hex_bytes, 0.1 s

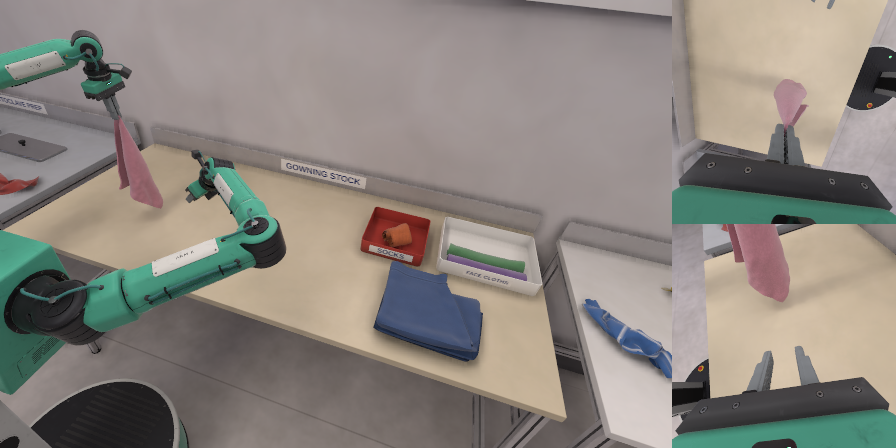R -439 716 1012, -60 73 34, 49 -1 87, 32. L -683 487 1121, 3 100 9, -30 10 -95, 3. Base. Camera 901, 4 62 78, 100 -7 0

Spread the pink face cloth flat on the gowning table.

8027D57EF7F982280CBBA80887B7C47CA7FB7F3FB1800800800
